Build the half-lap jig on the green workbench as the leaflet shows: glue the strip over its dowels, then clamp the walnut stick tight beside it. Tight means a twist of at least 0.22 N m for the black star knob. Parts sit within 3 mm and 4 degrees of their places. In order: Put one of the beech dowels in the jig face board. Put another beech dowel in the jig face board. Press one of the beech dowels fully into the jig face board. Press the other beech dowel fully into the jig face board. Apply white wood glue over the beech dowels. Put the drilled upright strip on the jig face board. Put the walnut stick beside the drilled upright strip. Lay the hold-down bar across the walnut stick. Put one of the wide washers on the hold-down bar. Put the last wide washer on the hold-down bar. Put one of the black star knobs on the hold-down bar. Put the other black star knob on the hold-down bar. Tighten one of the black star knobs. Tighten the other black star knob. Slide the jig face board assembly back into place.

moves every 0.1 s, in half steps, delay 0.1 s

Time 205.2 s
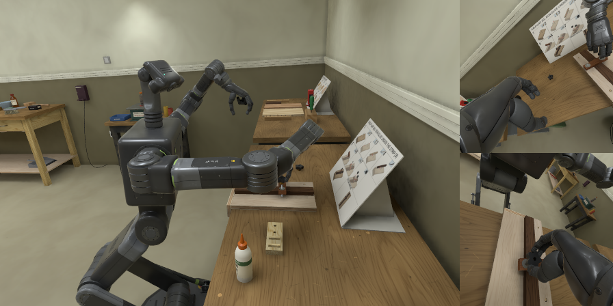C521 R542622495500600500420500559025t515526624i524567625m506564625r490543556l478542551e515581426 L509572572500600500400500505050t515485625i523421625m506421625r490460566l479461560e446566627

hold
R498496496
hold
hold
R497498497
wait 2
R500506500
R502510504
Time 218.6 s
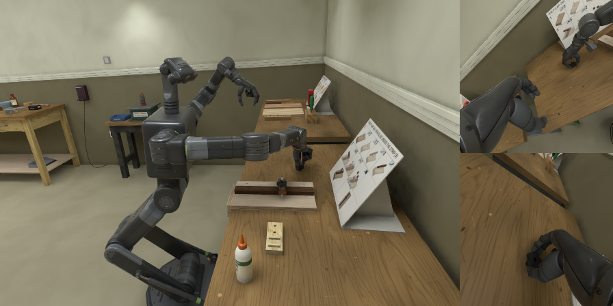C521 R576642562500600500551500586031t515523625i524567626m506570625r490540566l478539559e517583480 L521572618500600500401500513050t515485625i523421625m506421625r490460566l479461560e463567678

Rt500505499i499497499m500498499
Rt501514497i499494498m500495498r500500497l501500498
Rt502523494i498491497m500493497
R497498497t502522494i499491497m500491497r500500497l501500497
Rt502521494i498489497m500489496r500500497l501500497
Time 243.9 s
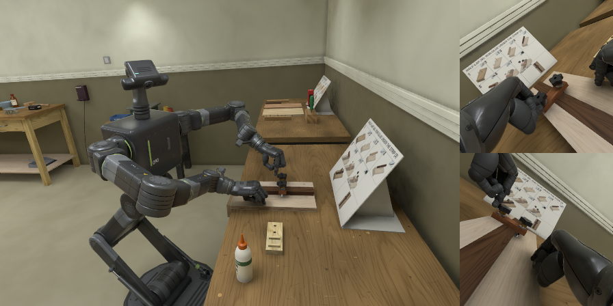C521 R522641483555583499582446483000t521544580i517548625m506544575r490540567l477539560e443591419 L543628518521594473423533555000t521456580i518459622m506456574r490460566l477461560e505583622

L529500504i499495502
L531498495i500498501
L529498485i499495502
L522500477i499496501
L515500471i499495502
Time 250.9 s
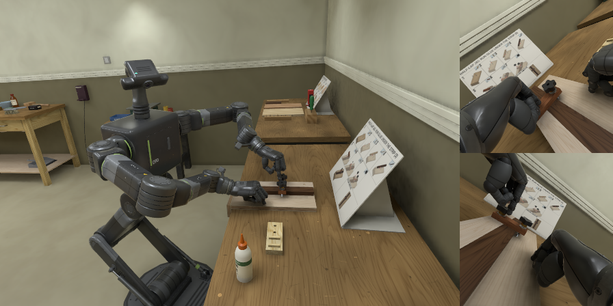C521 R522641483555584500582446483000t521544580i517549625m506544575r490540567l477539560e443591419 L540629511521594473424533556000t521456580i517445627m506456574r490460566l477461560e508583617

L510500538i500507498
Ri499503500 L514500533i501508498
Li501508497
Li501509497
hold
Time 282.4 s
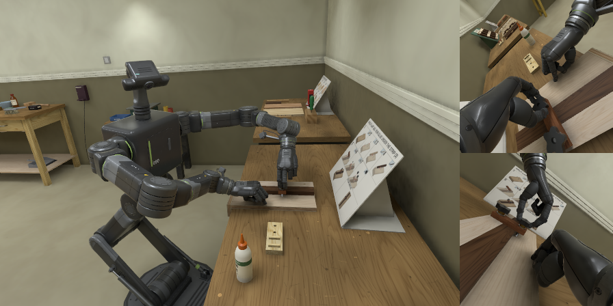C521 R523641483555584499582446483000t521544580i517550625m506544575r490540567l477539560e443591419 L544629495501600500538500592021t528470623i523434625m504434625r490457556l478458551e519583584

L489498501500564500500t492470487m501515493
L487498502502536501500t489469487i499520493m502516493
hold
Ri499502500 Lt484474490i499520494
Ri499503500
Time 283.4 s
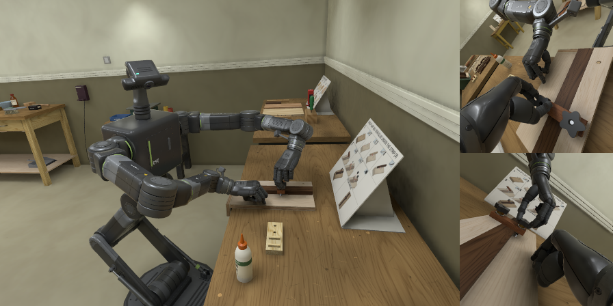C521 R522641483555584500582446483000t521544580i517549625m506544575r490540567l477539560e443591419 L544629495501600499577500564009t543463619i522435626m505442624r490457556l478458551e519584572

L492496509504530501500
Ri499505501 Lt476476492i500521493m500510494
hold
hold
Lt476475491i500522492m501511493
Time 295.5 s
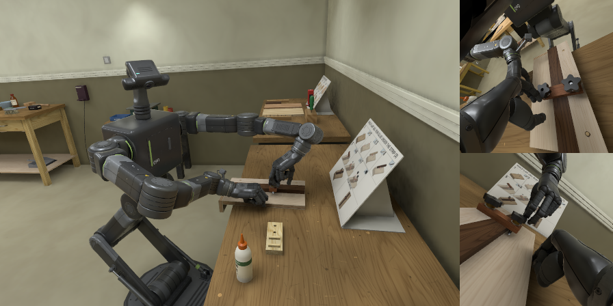C521 R522644483554584499583447483000t521544580i517546624m506544575r490540567l477539560e443592419 L543628496500600500599500513036t515481625i524434624m507428625r490460565l478460557e515581549

Li499480500r500500501
Li499484500l501500501
L494500498500498500500i500487500
L494500498500466500500
Ri499502501 L494500500501426498500i501491500l500501501e527506600
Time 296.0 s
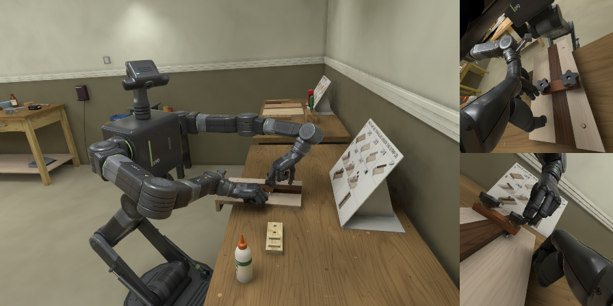C521 R522644482553584499583447483000t521544580i518547624m506544575r490540567l477539560e443592419 L543628496500600500599500515047t515483624i522417625m506424625r490460566l479460559e515582551

L498498506498402499500i501502501e527504634
L499496504497394500500i501510501e515502632
L499496502497394500500i500511501e505500623
L497498500497394500500i500508500e498492609
L496496499497396500500e491482593
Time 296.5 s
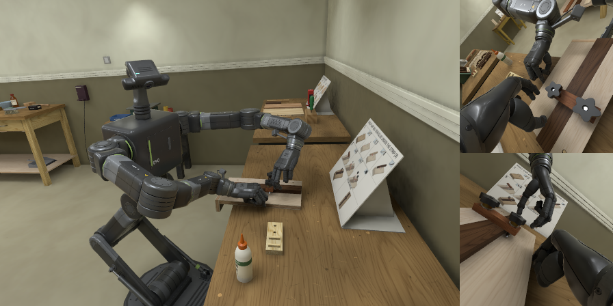C521 R522644483554584499583447483000t521544580i517548625m506544575r490540567l477539560e443592419 L543629496501600501560498580046t515483624i524420626m506424625r490460566l479461560e519582577

L496494499497402500500e488462569
L494496498497426500500e490462545
L496496499496462499500
hold
hold
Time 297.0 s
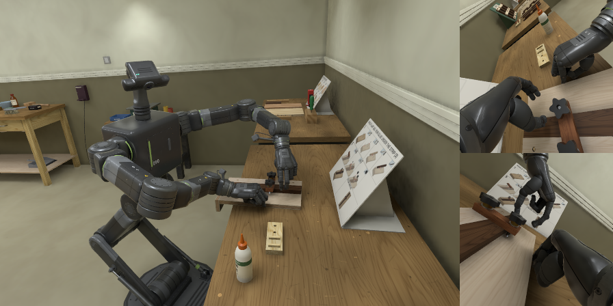C521 R522644483554584499583447483000t521544580i517548625m506544575r490540567l477539560e443592419 L543629496500600500494500600044t515483624i524423625m506424625r490460566l479461560e517575593

hold
hold
Lt500496500i500505500m500504500
hold
Lt500496500i500505500m500504500
Lt500496500i500505500m500504500
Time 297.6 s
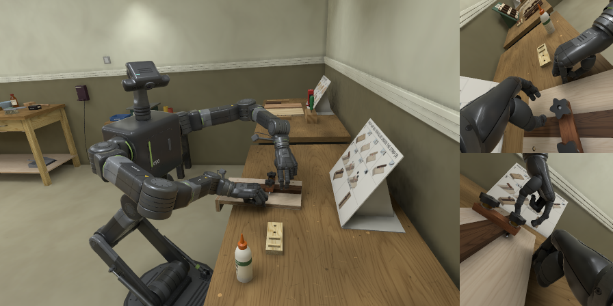C521 R522644483554584499583447483000t521544580i517548625m506544575r490540567l477539560e443592419 L543629496500600500494500600037t515480624i524428625m506428625r490460566l479461560e517575593

Lt500496500i500505500m500504500
Lt500496500i500505500m500504500
Lt500496500i500505500m500504500
Lt500496500i500505500m500504500
Lt500496500i500505500m500504500
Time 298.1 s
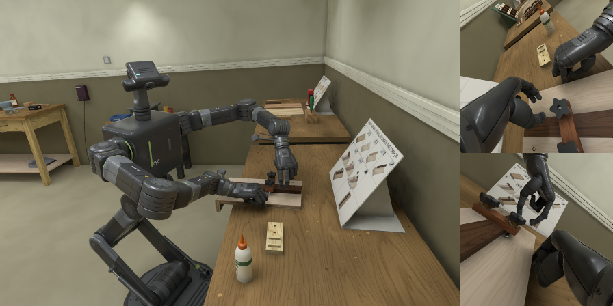C521 R522644483554584499583447483000t521544580i517548625m506544575r490540567l477539560e443592419 L543629496500600500494500600025t515474624i524435626m506433625r490460566l479461560e517575593

Lt500495500i500505500m500504500
Lt500495500i500506500m500504500
Lt500495500i500506500m500504500
Lt500495500i500506500m500504500
Lt500495500i500506500m500504500
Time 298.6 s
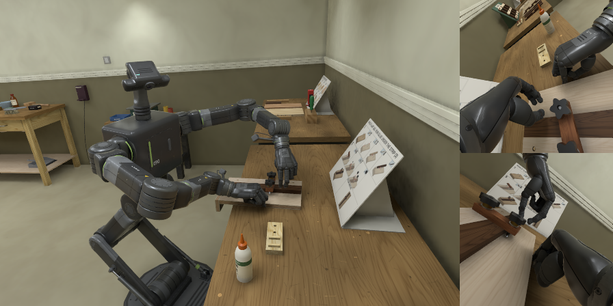C521 R522644483554584499583447483000t521544580i517548625m506544575r490540567l477539560e443592419 L543629496500600500494500600011t515467624i524444626m506440625r490460566l479461560e517575593

Lt500495500i500505500m500504501
Lt500495500m500504500
Lt499495500m500505500
Ri500501500 Lt499495500m500506500
Lt500496499i499503499m500502499
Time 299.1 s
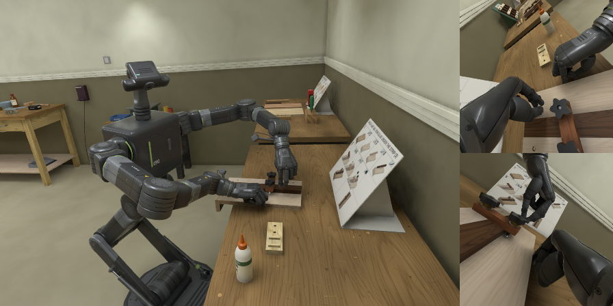C521 R522644483554584499583447483000t521544580i517548625m506544575r490540567l477539560e443592419 L543629496500600500494500600000t515460625i524449626m506446625r490460566l479461560e517575593

Ri500502500 Lt502485494i498508496m499507496r500500498l500499498
Ri499503501 Lt503475488i496512494m499511493r500500497l501500497
Lt505467482i495516492m499515491r500500497l501499497
Lr500500497l501499497
Ri500502500 Lt505471484m499513492l500500498
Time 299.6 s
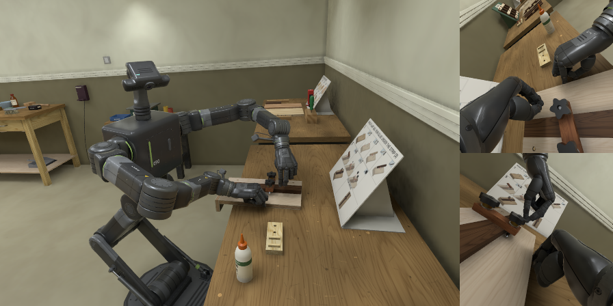C521 R522644483554584499583447483000t521544580i517548625m506544575r490540567l477539560e443592419 L543629496500600500494500600000t515455623i523450625m506450624r490460564l479461557e517575593

Lt503485492i497505497m500503497r500500499l501500500
Lt500514502i500488501m501485502r500500502l500500502
Ri499503500 Lt500528503i499474500m501477502l500500504
Ri499504501 Lt500528504i500480501m501474503r500500502
Lt500523502i499483500m501483501r500500502
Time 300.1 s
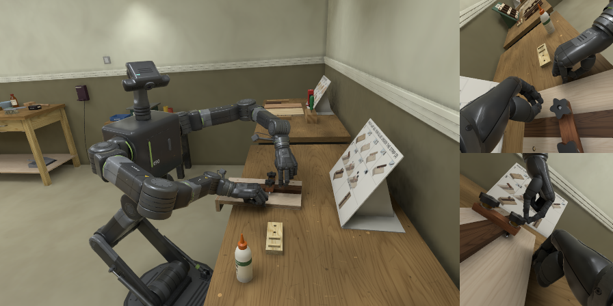C521 R522644483554584499583447483000t521544580i517548624m506544575r490540567l477539560e443592419 L543629496500600500494500600018t515467624i524434626m506435625r490460564l479461558e517575593

Ri499505501 Lt500511500r500500502
hold
Ri499505501
Ri499506501
L497494500
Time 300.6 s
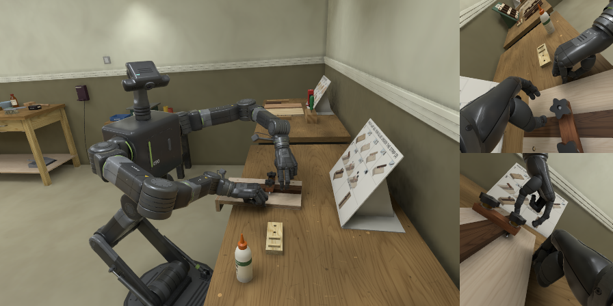C521 R522644483554584499583447483000t521544580i517548625m506544575r490540567l477539560e443592419 L543629496500600500494500600046t515483624i523423626m506422625r490460566l479461559e517575593

Ri499506501 L498476506
Ri499506501 L498460514
Ri499506501 L500466534500502500500
Ri499506501 L500484552502504501500
Ri499506501 L499496565502506501500
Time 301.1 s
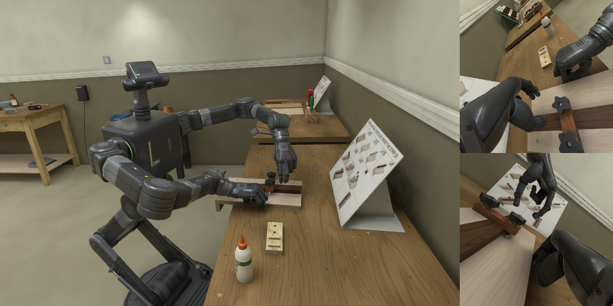C521 R522644483554584499583447483000t521544580i517549625m506544575r490540567l477539560e443592419 L543623502500600500495500600046t515483624i523423626m506422625r490460566l479461559e516574599

Ri499506501 L498498567500506500500e482502551
L499500562500506500500
L501500554501498498500
Ri499506501 L499502531502470501500e483486535
L499498510500438500500e485470524
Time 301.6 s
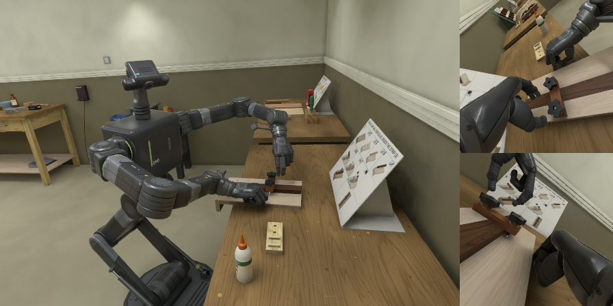C521 R522644483554584499583447483000t521544580i517550625m506544575r490540567l477539560e443592419 L544624517500600500490500600046t515483624i523423626m506422625r490460566l479461559e511574611

L498496499500432500500e490472515
L497496497498458499500e495484506
hold
hold
hold
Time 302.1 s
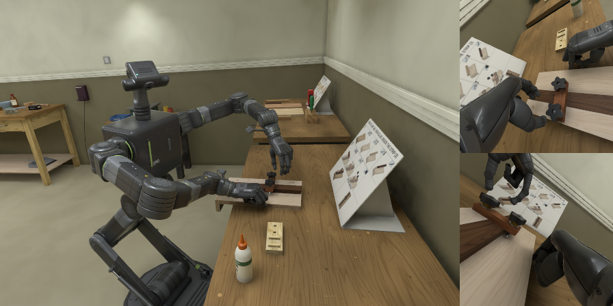C521 R522644483554584499583447483000t521544580i517551625m506544575r490540567l477539560e443592419 L544624516500600500460500591046t515483624i523423626m506422625r490460566l479461559e510570613

L497496500
Ri499504501
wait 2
Ri500502500 L497508500
L496520502
L496526502502502501500
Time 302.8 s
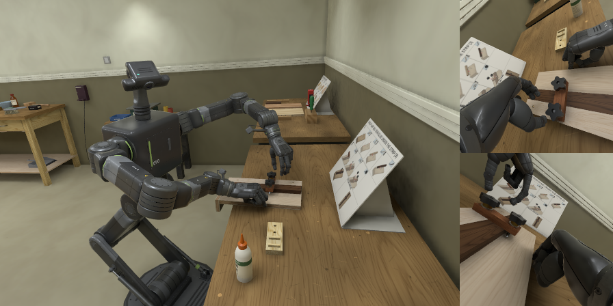C521 R522644483554584499583447483000t521544580i517551625m506544575r490540567l477539560e443592419 L544625517500600500460500592046t515483624i523423626m506422625r490460566l479461559e510571613

L497522503
L499512502
hold
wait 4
L497496497
hold
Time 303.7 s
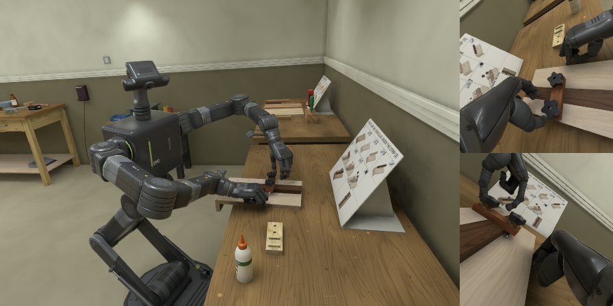C521 R522644483554584499583447483000t521544580i517550625m506544575r490540567l477539560e443592419 L544629517500600500461500592046t515483624i523423626m506422625r490460566l479461559e510572613

hold
hold
Lt500496500i500503500m500503500
Ri499504501 Lt500494500i500505500m500505500
Lt500494500i500505500m500505500
Lt500495500i500506500m500505500
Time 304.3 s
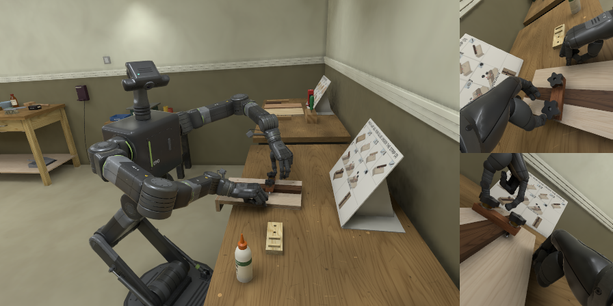C521 R522644483554584499583447483000t521544580i517551625m506544575r490540567l477539560e443592419 L544629517500600500461500592037t515479625i523427626m506427625r490460566l479461559e510572613

Ri499502500 Lt500501500i500506500m500505500
Li500506500m500505500
Li500506500m500505500
Li500506500m500505500
Li500506500m500505500
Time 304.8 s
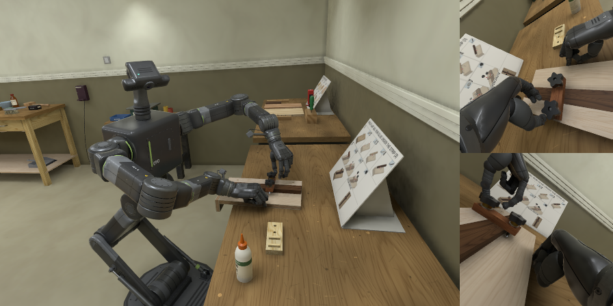C521 R522644483554584499583447483000t521544580i517550625m506544575r490540567l477539560e443592419 L544629517500600500461500592030t515480625i523436626m506434625r490460566l479461559e510572613

Li500506500m500505500
Li500506500m500505500
Li500506500m500505500
Li500506500m500505500
Ri499504500 Li500506500m500505500
